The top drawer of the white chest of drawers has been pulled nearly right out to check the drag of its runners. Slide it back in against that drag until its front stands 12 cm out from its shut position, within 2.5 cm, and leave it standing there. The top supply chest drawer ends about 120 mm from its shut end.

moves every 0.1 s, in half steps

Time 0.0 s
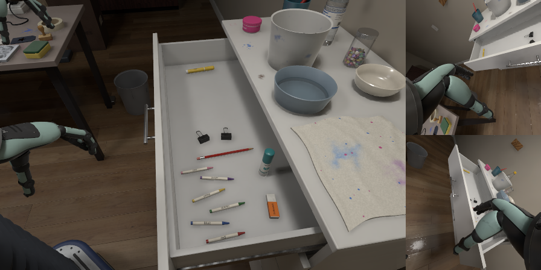C548 R444575303500600500560500580080t513490603i518589604m503590605e463547219 L402557382500600500441500420081t513510603i518411604m503411605e327553352

R498498499 L498498499
R498502503501500498500
R497508512502500497500
R498520529507500493500
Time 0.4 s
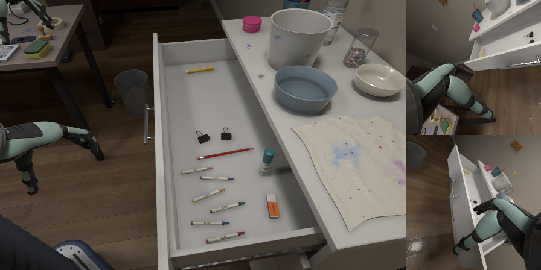C548 R443576304501600501560499580080t513490603i518589604m503590605e463548220 L402557382500600500441500420081t513510603i518411604m503411605e327553352

R498536547510500488500 L498496499
R498550561513498484500
R499556568516498482500e493514548
R500558569518500480500e492512552
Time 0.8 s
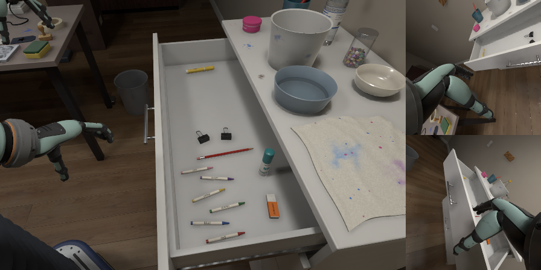C548 R444587318513599509558485580080t513490603i518589604m503590605e461552229 L402557382500600500441500420081t513510603i518411604m503411605e327553352

R502558570518500480500
R503560569516498482500
R503562569516498482500
R506562568516498482500
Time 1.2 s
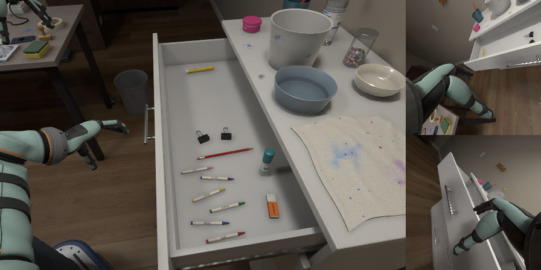C548 R446601334527594520555468577080t513490603i518589604m503590605e457555241 L402556382500600500441500420081t513510603i518411604m503411605e327553352

R510560566516498482500e477506564
R516560560516498482500e477502564
R523558553515498484500e472502561
R524544537511498486500e475502546
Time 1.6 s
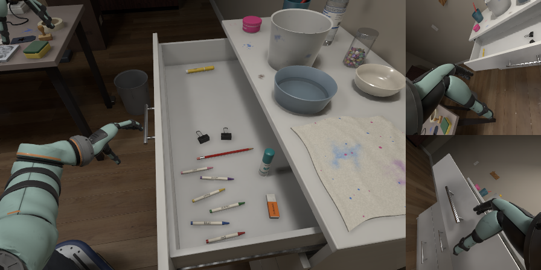C548 R450615348539587531548452573080t513490603i518589604m503590605e451556256 L402557382500600500441500420081t513510603i518411604m503411605e327553352

R520526518508500491500e487500527
R511512505e494498513
hold
hold
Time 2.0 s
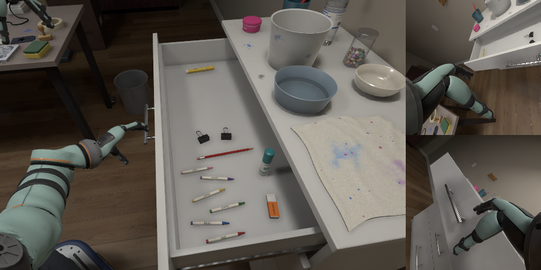C548 R453618350543584534546448572080t513490603i518589604m503590605e449556259 L402556382500600500441500420081t513510603i518411604m503411605e327553352

hold
hold
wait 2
R499494497
hold
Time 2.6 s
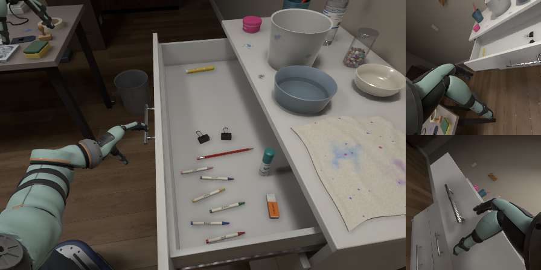C548 R453618350543584534546448572080t513490603i518589604m503590605e449556259 L402557382500600500441500420081t513510603i518411604m503411605e327553352

hold
R500498500
R504498501
R509496501
R516496501
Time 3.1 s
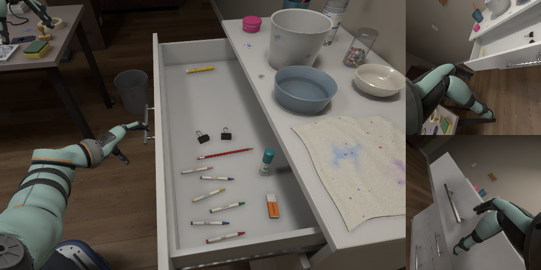C548 R454618351543584534546448572080t513490603i518589604m503590605e450556259 L402557382500600500441500420081t513510603i518411604m503411605e327553352

R518496502
R518496502
R519498500
R521498501
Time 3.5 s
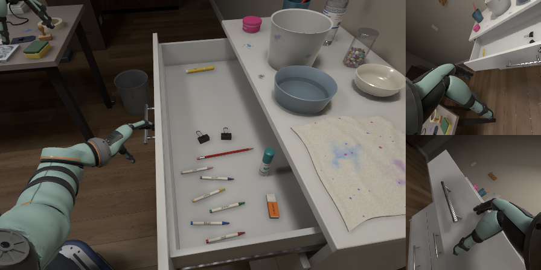C548 R458618351543584534546448572080t513490603i518589604m504589605e452555260 L402557382500600500441500420081t513510603i518411604m503411605e327553352

R528498501
R537500505m498503500
R546500506
R551498507m497505500
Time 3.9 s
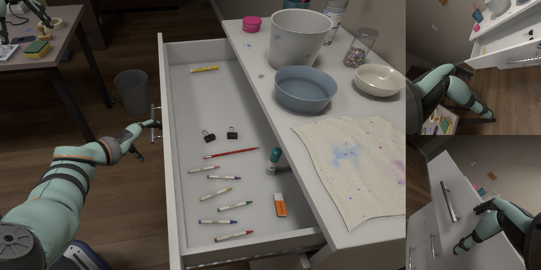C548 R465618352543584534545447572080t513490603i518589604m506587605e454553261 L402557382500600500441500420081t513510603i518411604m503411605e327553352

R553498506m496505500
R555498507m496505500
R555498507m496505499
R553496506m497505499e518482516
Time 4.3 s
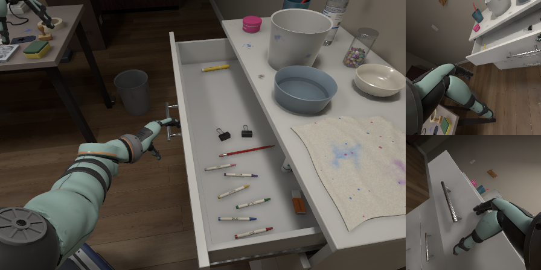C548 R476618354543584534546448572080t513490603i518589604m504588606e458550263 L402557382500600500441500420081t513510603i518411604m503411605e327553352

R553496506m497505499e517482518
R553496506e512484518
R553496506m497506499
R553496506
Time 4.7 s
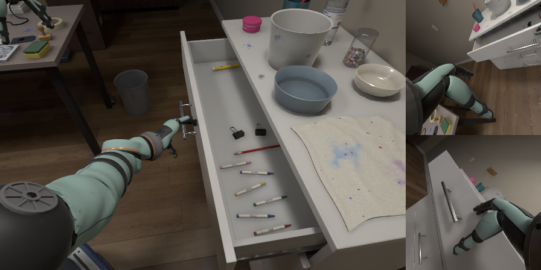C548 R487618356542584534546448572080t513490603i518589604m503588606e461547266 L402557382500600500441500420081t513510603i518411604m503411605e327553352

R553496506
R549496506m497506499
R540496505
R533494505
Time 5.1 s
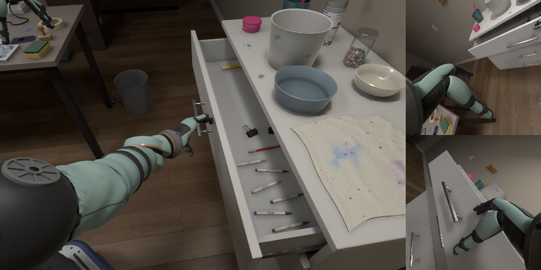C548 R496618357542584534546448572080t513490603i518589604m503590606e461544271 L402557382500600500441500420081t513510603i518411604m503411605e327553352

R525494502m498505498
R519494500
R512496500
R506496499m499505499
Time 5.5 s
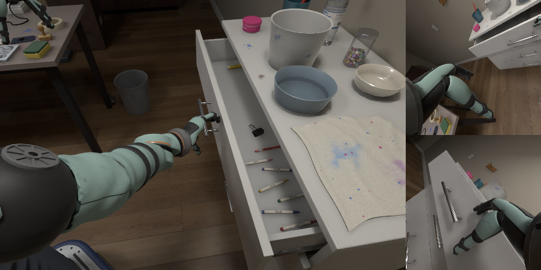C548 R501618358542584534546448572080t513490603i518589604m503590605e460544273 L402557382500600500441500420081t513510603i518411604m503411605e327553352

hold
hold
R491496496
R477496495
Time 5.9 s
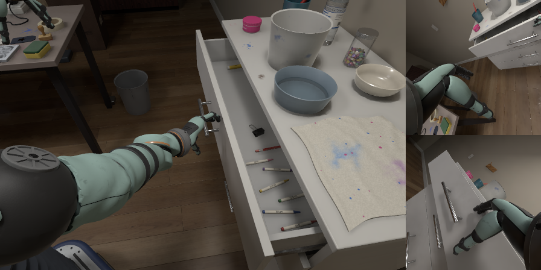C548 R500618357543584534546448572080t513490603i518589604m502594604e460544272 L402557382500600500441500420081t513510603i518411604m503411605e327553352

R453494491m500501500
R434488488m501496501
R423482483e507512464
R418478483e504512469
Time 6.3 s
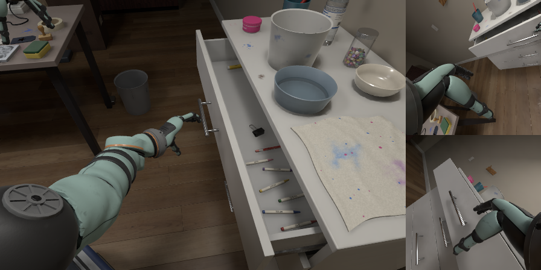C548 R488616356543584534546448572080t513490603i518589604m503591605e462546265 L402556382500600500441500420081t513510603i518411604m503411605e327553352

R422476485m501498500
R431474489
R452478493
R472486496
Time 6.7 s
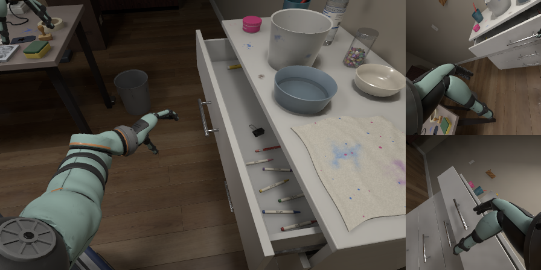C548 R473611353543584534546448572080t513490603i518589604m504590605e461549260 L402557382500600500441500420081t513510603i518411604m503411605e327553352

R488492497
hold
R498496499
hold
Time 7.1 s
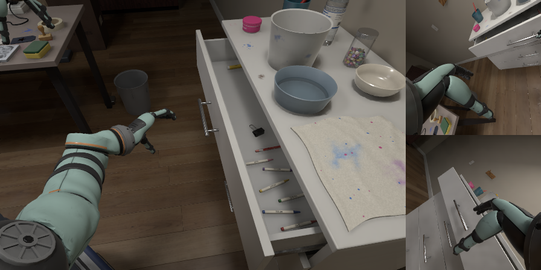C548 R472611353543584534546448572080t513490603i518589604m504589605e461549259 L402557382500600500441500420081t513510603i518411604m503411605e327553352

hold
hold
hold
hold
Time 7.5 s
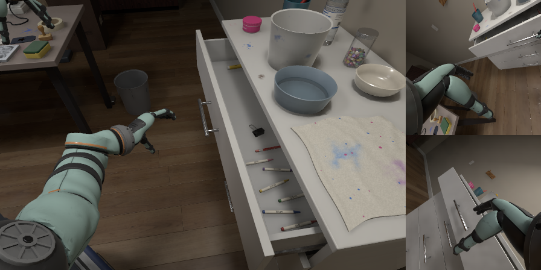C548 R472611353543584534546448572080t513490603i518589604m504589605e461549259 L402557382500600500441500420081t513510603i518411604m503411605e327553352

hold
hold
hold
hold
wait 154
done
